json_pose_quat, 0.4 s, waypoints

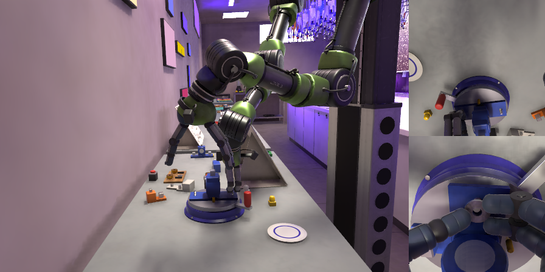R 452 109 68, -1 -5 -100, 15 99 -5, 9, tips 0 -14 129, 12 13 131, -12 13 131. L 600 320 232, 0 0 -100, 86 -50 0, 126, tips 0 75 145, 12 -74 147, -12 -74 147. Base. Camera 743 989 415, -23 -96 -18, -97 24 -4
{"right": {"position": [0.452, 0.109, 0.068], "rotation": [0.002, -0.074, -0.997, 0.025], "gripper": 0.009, "thumb": [0.000, -0.014, 0.129], "index": [0.012, 0.013, 0.131], "middle": [-0.012, 0.013, 0.131]}, "left": {"position": [0.600, 0.320, 0.232], "rotation": [0.000, -0.867, -0.498, 0.001], "gripper": 0.126, "thumb": [0.000, 0.075, 0.145], "index": [0.012, -0.074, 0.147], "middle": [-0.012, -0.074, 0.147]}, "base": [0.000, 0.000, 0.000]}

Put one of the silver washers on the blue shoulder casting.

{"right": {"position": [0.450, 0.109, 0.070], "rotation": [0.000, -0.055, -0.998, 0.001], "gripper": 0.000, "thumb": [0.000, -0.009, 0.126], "index": [0.012, 0.010, 0.129], "middle": [-0.012, 0.010, 0.130]}, "left": {"rotation": [0.001, -0.868, -0.497, 0.000]}}
